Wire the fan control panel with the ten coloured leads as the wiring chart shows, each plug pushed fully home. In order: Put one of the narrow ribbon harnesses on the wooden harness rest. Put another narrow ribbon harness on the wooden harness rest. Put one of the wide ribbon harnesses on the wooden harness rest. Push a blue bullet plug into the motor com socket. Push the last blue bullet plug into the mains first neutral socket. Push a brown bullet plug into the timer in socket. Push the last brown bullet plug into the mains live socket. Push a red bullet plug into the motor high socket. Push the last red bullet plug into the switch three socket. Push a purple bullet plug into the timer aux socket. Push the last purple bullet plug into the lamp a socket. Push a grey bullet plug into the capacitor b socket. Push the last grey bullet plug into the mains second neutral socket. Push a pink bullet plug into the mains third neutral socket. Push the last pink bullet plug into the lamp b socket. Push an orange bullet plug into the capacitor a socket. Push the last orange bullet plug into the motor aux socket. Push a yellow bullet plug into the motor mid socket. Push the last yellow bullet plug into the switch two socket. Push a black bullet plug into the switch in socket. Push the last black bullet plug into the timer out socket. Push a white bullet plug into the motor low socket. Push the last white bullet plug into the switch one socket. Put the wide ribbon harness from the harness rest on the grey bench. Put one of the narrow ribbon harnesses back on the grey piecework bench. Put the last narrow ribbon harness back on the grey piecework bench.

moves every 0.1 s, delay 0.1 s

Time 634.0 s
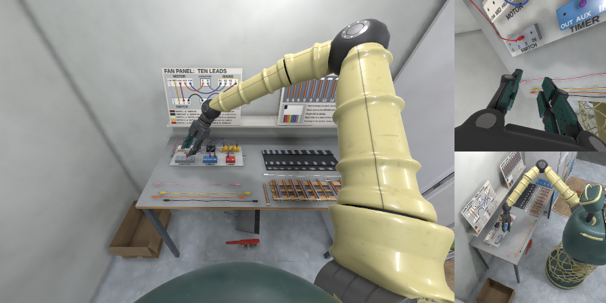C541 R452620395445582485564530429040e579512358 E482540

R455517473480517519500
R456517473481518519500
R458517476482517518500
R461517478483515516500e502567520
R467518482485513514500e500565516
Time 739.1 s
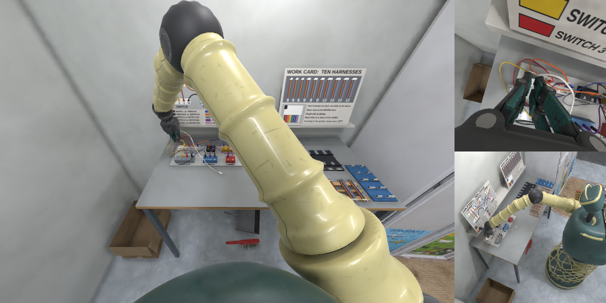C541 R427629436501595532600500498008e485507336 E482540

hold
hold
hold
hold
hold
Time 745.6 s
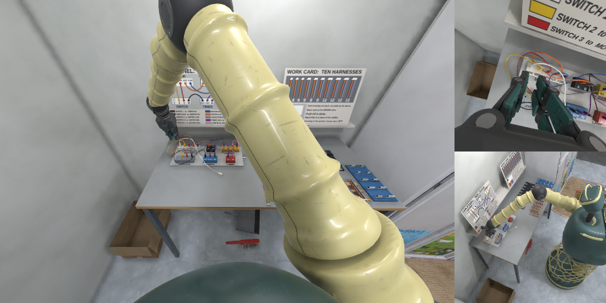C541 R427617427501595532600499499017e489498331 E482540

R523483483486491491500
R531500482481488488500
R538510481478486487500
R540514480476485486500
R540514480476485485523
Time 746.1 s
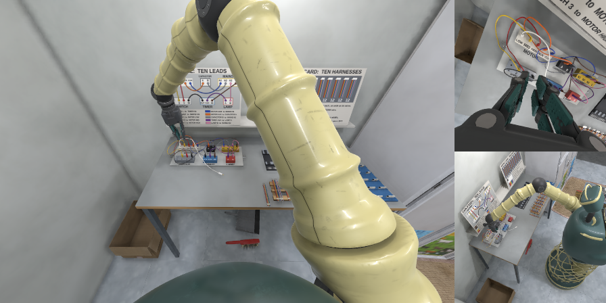C541 R443612417515599504596485522017e503494336 E482540

R539515480476485485500
R538515481476485484500
R539516481476485484500e501527521
R540517481476484485500
R539518482476484485500
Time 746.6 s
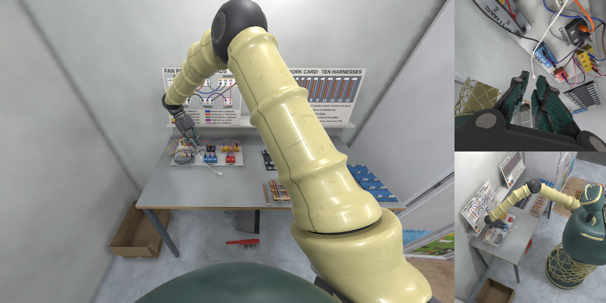C541 R464620406544585471580478556017e508505348 E482540

R537518481476485484500
R535520481477485484500
R534522481477485485500
R531525483479486486500e490531513
R526527486482488488500e491532513
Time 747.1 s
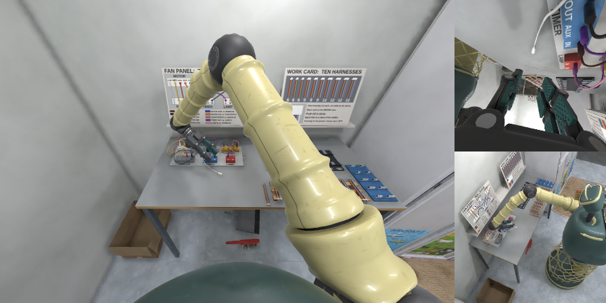C541 R483630396573553458555491583040e504518355 E482540

R518526490487491491500
R511522493492495494500
R505514496
R501507499
R500503500500499500500
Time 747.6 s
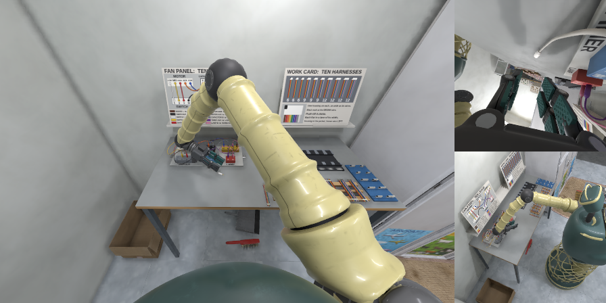C541 R490642392583537458545500589040e501531359 E482540

hold
hold
hold
R500503499500499500480
R500508498500497500500
R500515497500494500500
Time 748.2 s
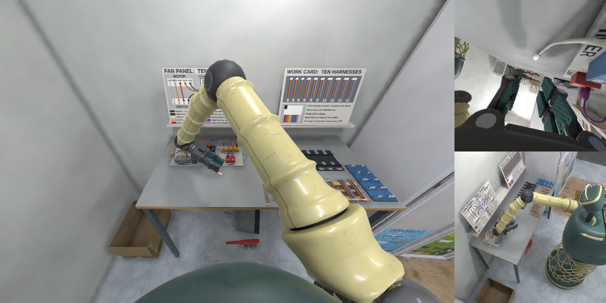C541 R490644391584537461542500591021e500532360 E482540

R500520497501492500500
R500519498501494500500
R500515499e499509503
R500509500500499501500
R501504500
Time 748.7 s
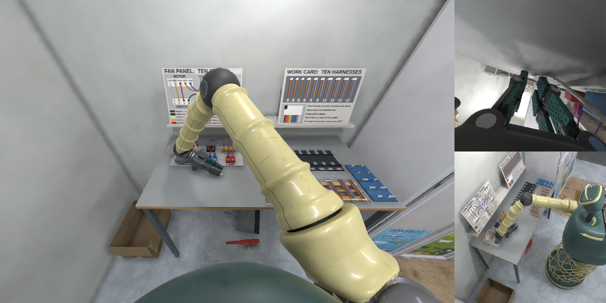C541 R490652391587537468535500594020e497536360 E482540

hold
R500503500500500500490
R500503500500500500490
R501503500500500500491
R501503500500500501494
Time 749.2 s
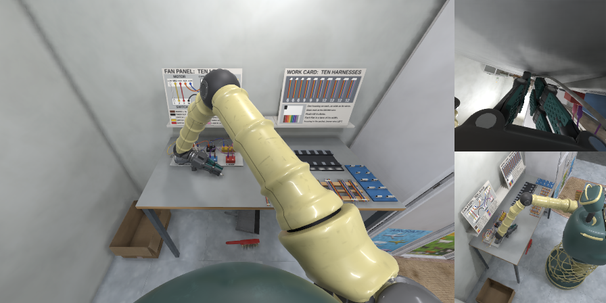C541 R490652391587537468535500594010e497537360 E482540

R501503500500500501495
R501503500500500500495
hold
hold
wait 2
R500497500
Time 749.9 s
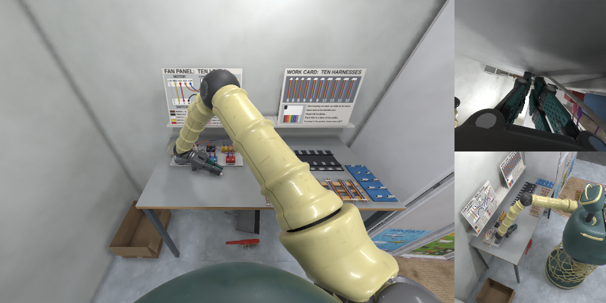C541 R490652391587537468535500594009e497537360 E482540

R500488500501500501500
R500471500
R497458500503501501500
R490460502509503503500e506466487
R483470504515505505500e503470486
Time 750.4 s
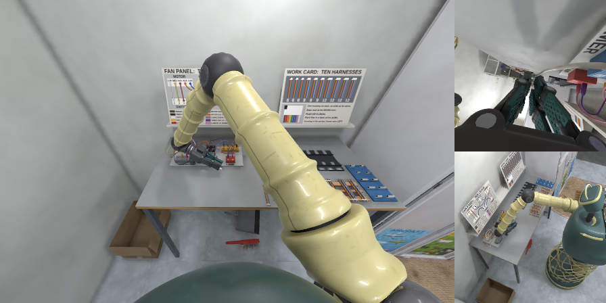C541 R488637391586542469536494593009e499524355 E482540

R475480507521506507500e498472483
R469486509526507510500
R467488509528508513500
R466489509528508515500
R467489509526508516500
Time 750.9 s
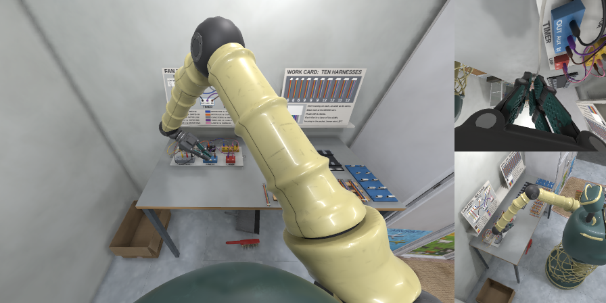C541 R474630395574565482550465579009e497512347 E482540

R467489508525508517500e503471478
R467489509523508519500
R467490510521509521500
R467492511520511522500
R467492512518513522500
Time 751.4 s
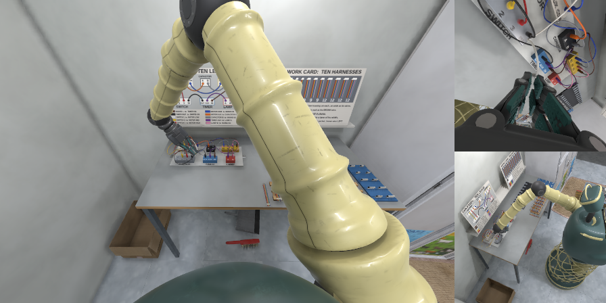C541 R456624401546588507575457549009e496497335 E482540

R467492513517514523500
R467491514516515524500e504486488
R467493513515516524500
R468497512513517522500
R472505509510515518500
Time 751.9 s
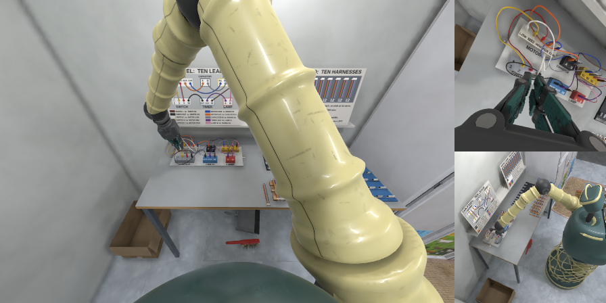C541 R436620409510595529599487510008e495489326 E482540

R478513506508511514500
R487519503505507508500
R494520501502503503500e492510505
R499515500e502508510
R501508500e504504508
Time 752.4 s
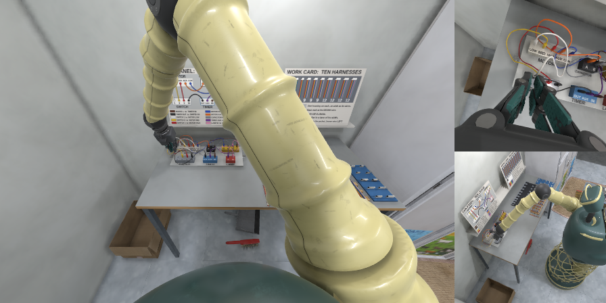C541 R429628411501593536600500497008e488492324 E482540

hold
hold
hold
hold
R501501497
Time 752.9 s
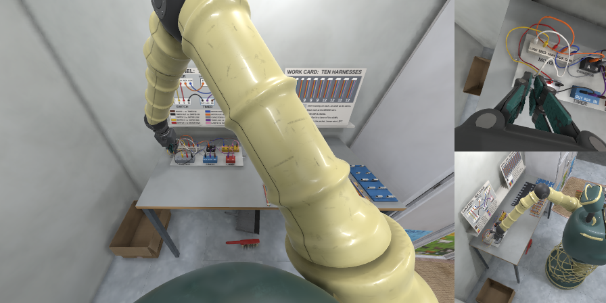C541 R429629411501593536600500498008e489493326 E482540

R500503493
R500504491
R500505491
R500511494
R500518498e498509509
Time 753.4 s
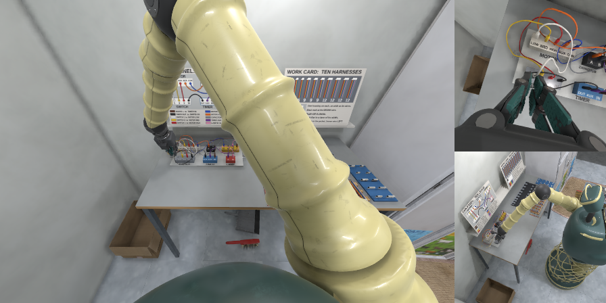C541 R429632407501593536600500498008e486493324 E482540

R500523500e501513515
R500522501
R500515500
R499507501
R499503504
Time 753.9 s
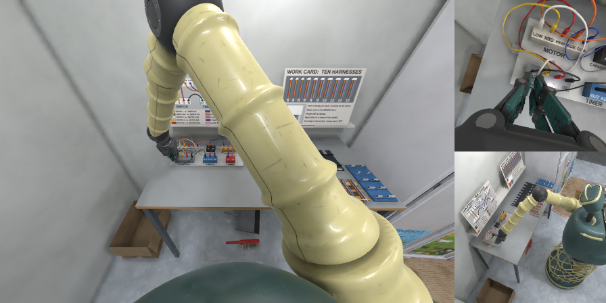C541 R429641407501593536600500498008e486498328 E482540

R500501508
R499501508
R499501507
hold
R500500502
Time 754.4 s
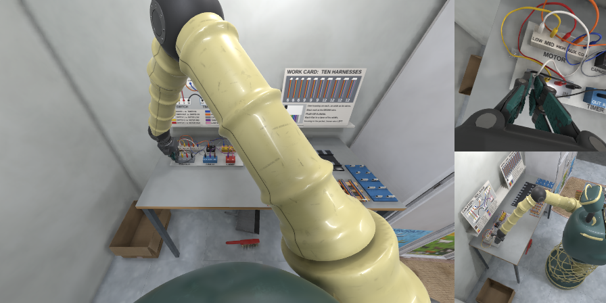C541 R429642411501593536600500498008e486501331 E482540

R500502501
R500504500
R500507500
R500508500
R500510500
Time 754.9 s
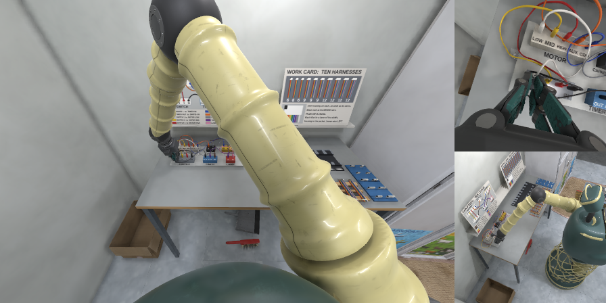C541 R429644411501593536600500498009e484502331 E482540

R500511500
R500510500
R500508500
hold
R500509500
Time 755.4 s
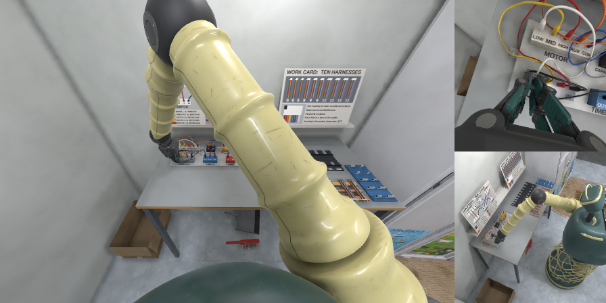C541 R429645411501593537600500498008e482503331 E482540

hold
hold
R500506500
R499504500498500500515
R499502500498500500509
R500501501
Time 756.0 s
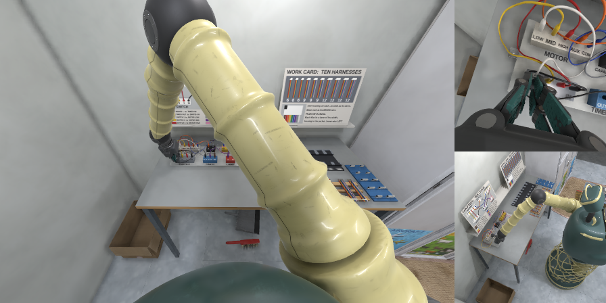C541 R429645411501593537600500498015e483503331 E482540

hold
R500500500
hold
hold
hold
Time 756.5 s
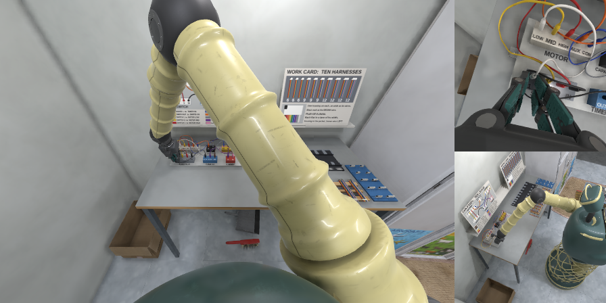C541 R429645411501593536600500498017e484503332 E482540

hold
R499500500
hold
R499499500
R500498500
hold
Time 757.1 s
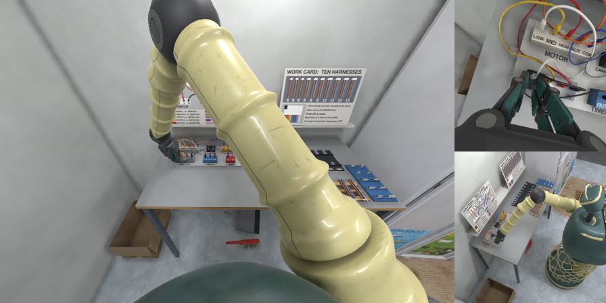C541 R429645411501593536600500498017e484503331 E482540

hold
R500500500500500500483
hold
hold
hold
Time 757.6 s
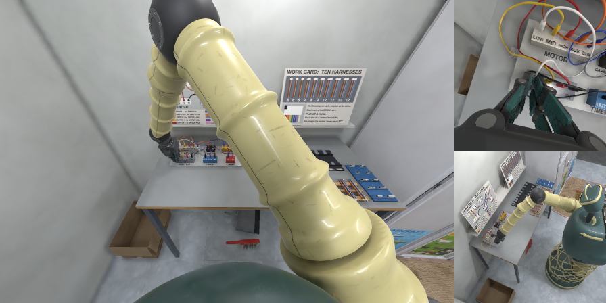C541 R429645411501593536600500498009e484502331 E482540

R500500500
hold
R500501500
R500504500
R500506500
R500507500
R500508500
R500509500
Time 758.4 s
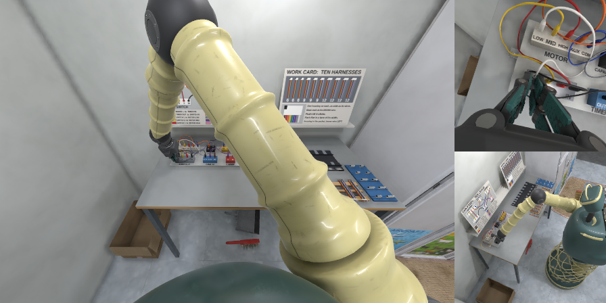C541 R429645411501593537600500498008e482503331 E482540

hold
R500509501
hold
hold
R500506501
R500503501498500500514
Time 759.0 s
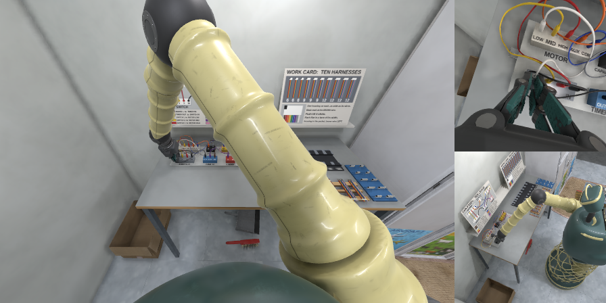C541 R429645411501593537600500498008e482503331 E482540

R500502501498500500509
R500499500
hold
hold
hold
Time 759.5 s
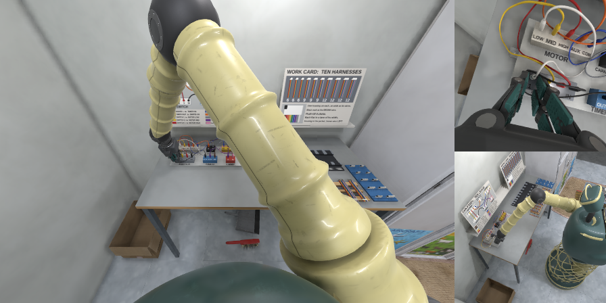C541 R429645411501593536600500497018e484503332 E482540

hold
hold
R500493497e506495500
R500485494
R501473489
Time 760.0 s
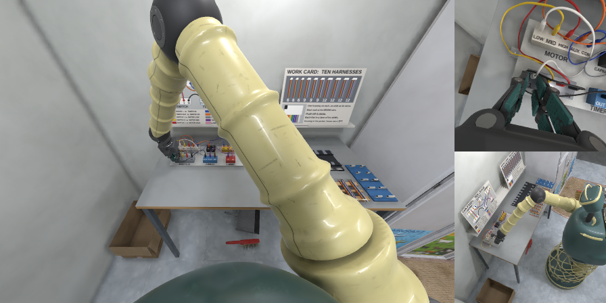C541 R429643410501594535600500498018e485502331 E482540

R501462485
R500453486
R502449489500499500500e525469485
R505448489499498501500
R511451488498495501500
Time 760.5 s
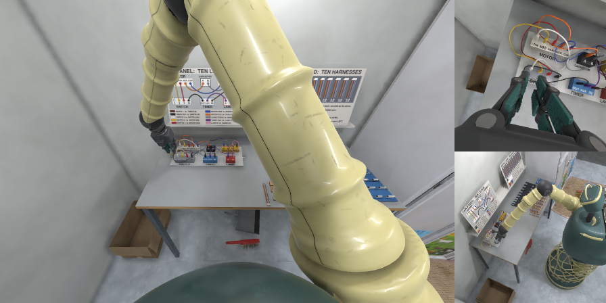C541 R429620404500593536600500499018e493488323 E482540

R525467487498488503500
R539485488497482505500
R546498491497480506500
R546504492498480506500
R543506491499480505500
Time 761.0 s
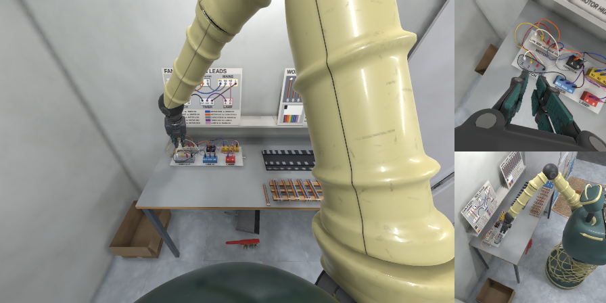C541 R449609397481594530595510529018e530474325 E482540

R541505492499481505500
R540505494499482505500
R540505495500483505500
R539505494501484505500
R537505493502484504500
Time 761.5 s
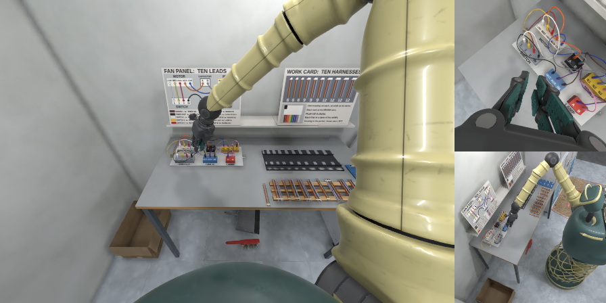C541 R469611393465591522580517557018e563479333 E482540

R537505493502484504500e576534510
R537506494502485504500e578540508
R537506494502485504500e575544503
R537505493503484504500e572546498
R537505493503484504500
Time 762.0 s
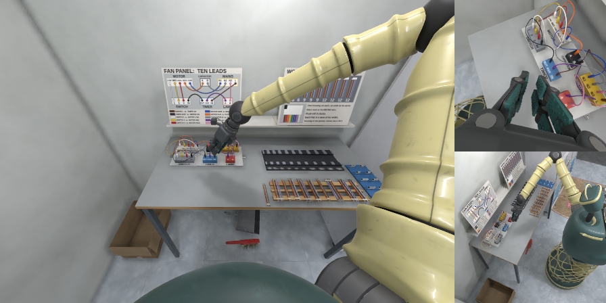C541 R489614389453587514558519579018e604497337 E482540

R538505493504483504500
R540506493505483503500
R541506493505483503500
R543506492506482503500
R547508492507480503500e554562470
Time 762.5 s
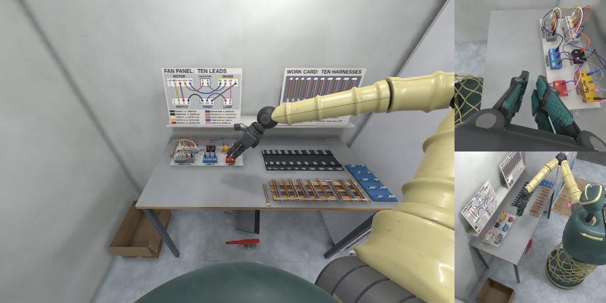C541 R514618385443582504525513596018e646531325 E482540

R550508491508479502500
R552508490509479501500
R554507489511478500500
R557506489511477499500
R560505491512476498500
